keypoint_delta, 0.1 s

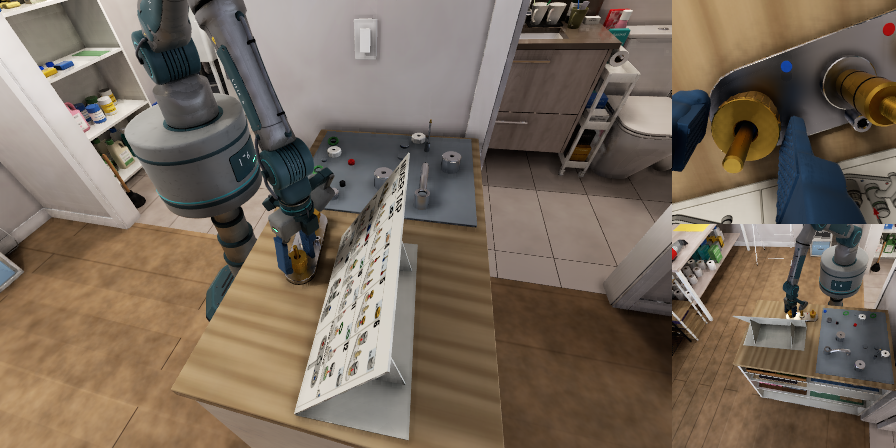R -112 568 488, 1 100 1, 71 -1 71, 54. Base. Camera 615, -6 70 71, 100 8 0

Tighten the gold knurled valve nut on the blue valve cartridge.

R496500502509501493490501508
